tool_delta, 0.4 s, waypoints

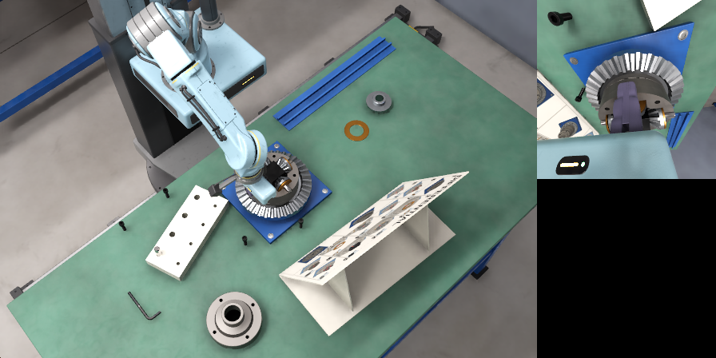R -96 1358 736, 0 100 0, -66 0 75, 0. Base. Camera 1453, -3 87 49, 100 4 0

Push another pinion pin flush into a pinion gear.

R500500500500500500500
